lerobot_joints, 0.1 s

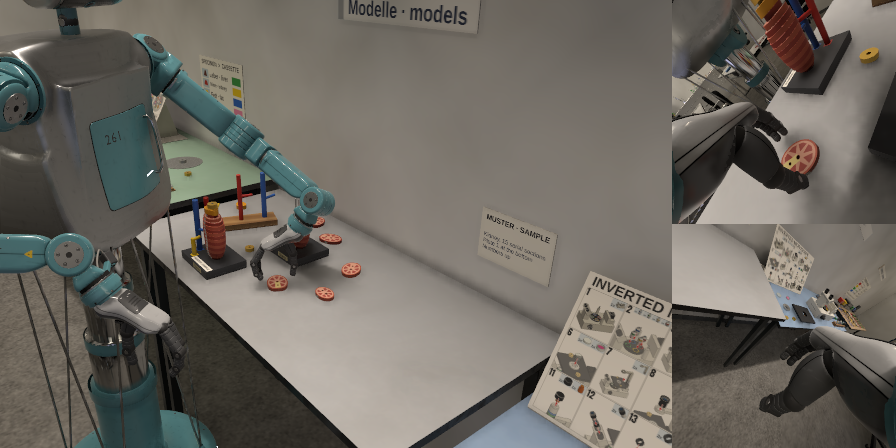R joints -16 65 -9 121 29 -50 44, 367 -370 151, 1 0 -100, 100 0 1, 65, tips 15 7 125, 21 87 126, 4 87 125. L joints 48 15 -65 46 80 -94 -132, 387 165 37, -1 0 -100, 91 40 -1, 67, tips 15 -6 125, 21 -88 125, 4 -88 126. Torso joints 465. Base. Camera 851 -1048 750, -22 89 -41, 97 25 0
{"right_j1.pos": -16.0, "right_j2.pos": 64.7, "right_j3.pos": -9.5, "right_j4.pos": 121.0, "right_j5.pos": 28.8, "right_j6.pos": -49.6, "right_j7.pos": 43.5, "right_grip.pos": 68, "right_thumb_x.pos": 15.1, "right_thumb_y.pos": 6.7, "right_thumb_z.pos": 124.8, "right_index_x.pos": 21.0, "right_index_y.pos": 87.2, "right_index_z.pos": 125.6, "right_middle_x.pos": 4.2, "right_middle_y.pos": 87.2, "right_middle_z.pos": 125.3, "left_j1.pos": 48.2, "left_j2.pos": 15.3, "left_j3.pos": -64.6, "left_j4.pos": 46.1, "left_j5.pos": 80.2, "left_j6.pos": -93.6, "left_j7.pos": -132.1, "left_grip.pos": 70, "left_thumb_x.pos": 14.8, "left_thumb_y.pos": -5.5, "left_thumb_z.pos": 124.6, "left_index_x.pos": 21.0, "left_index_y.pos": -87.7, "left_index_z.pos": 125.3, "left_middle_x.pos": 3.8, "left_middle_y.pos": -88.0, "left_middle_z.pos": 125.6, "t1.pos": 464.6, "forward.pos": 0.0, "left.pos": 0.0, "turn_left.pos": 0.0}

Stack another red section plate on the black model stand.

{"right_j1.pos": -16.0, "right_j2.pos": 64.7, "right_j3.pos": -9.5, "right_j4.pos": 121.0, "right_j5.pos": 28.8, "right_j6.pos": -49.6, "right_j7.pos": 43.5, "right_grip.pos": 68, "right_thumb_x.pos": 15.2, "right_thumb_y.pos": 7.3, "right_thumb_z.pos": 124.8, "right_index_x.pos": 21.0, "right_index_y.pos": 86.5, "right_index_z.pos": 125.7, "right_middle_x.pos": 4.1, "right_middle_y.pos": 87.0, "right_middle_z.pos": 125.3, "left_j1.pos": 48.3, "left_j2.pos": 14.9, "left_j3.pos": -64.8, "left_j4.pos": 45.4, "left_j5.pos": 80.0, "left_j6.pos": -93.5, "left_j7.pos": -132.8, "left_grip.pos": 66, "left_thumb_x.pos": 14.8, "left_thumb_y.pos": -7.5, "left_thumb_z.pos": 124.6, "left_index_x.pos": 21.0, "left_index_y.pos": -85.6, "left_index_z.pos": 125.3, "left_middle_x.pos": 3.8, "left_middle_y.pos": -86.9, "left_middle_z.pos": 125.6, "t1.pos": 464.6, "forward.pos": 0.0, "left.pos": 0.0, "turn_left.pos": 0.0}
